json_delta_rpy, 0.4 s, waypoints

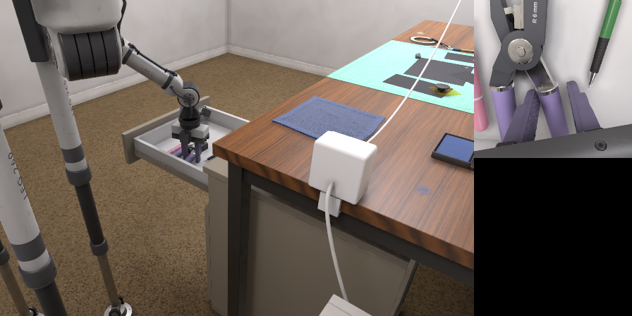R 406 381 502, 0 0 -100, 89 -46 0, 33. Camera 418 -675 1158, 11 84 -53, 99 -12 2

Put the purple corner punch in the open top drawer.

{"arm": {"position": {"x": 0.2, "y": 1.5, "z": 28.8}, "rotation": {"roll": 0.0, "pitch": 0.2, "yaw": 0.5}, "grip": 0.31}}
